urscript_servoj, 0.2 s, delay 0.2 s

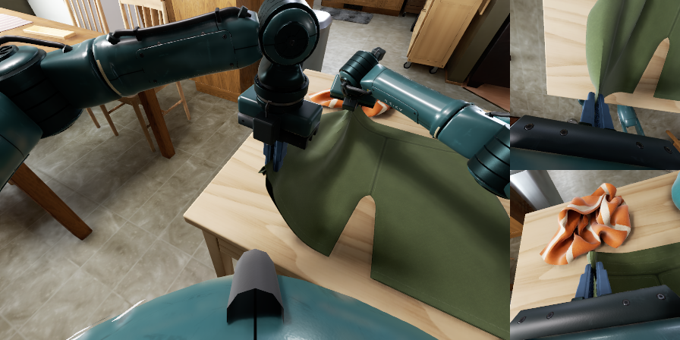R joints 73 25 -73 57 -145 69 65, 720 -279 867, 59 -31 -75, -47 -88 0, 7. L joints 90 9 -80 95 91 -101 54, 401 -33 957, 0 1 -100, -53 -85 0, 4. Torso joints 335. Base. Head 0 48. Camera 108 0 1261, 67 0 -74, 0 -100 0
servoj([1.2780, 0.4435, -1.2807, 0.9933, -2.5257, 1.1966, 1.1377]) # right
rq_move(239) # right
servoj([1.5654, 0.1602, -1.3918, 1.6545, 1.5820, -1.7550, 0.9377]) # left
rq_move(246) # left
set_torso([0.335])
set_base([0.000, 0.000, 0.0000])
set_head([0.0008, 0.8372])

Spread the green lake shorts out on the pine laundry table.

servoj([1.2924, 0.4689, -1.2736, 1.0245, -2.5134, 1.2176, 1.1254]) # right
rq_move(238) # right
servoj([1.6841, 0.0658, -1.4155, 1.5839, 1.6904, -1.7352, 0.9801]) # left
rq_move(252) # left
set_base([0.000, 0.000, 0.0001])
set_head([0.0019, 0.8365])
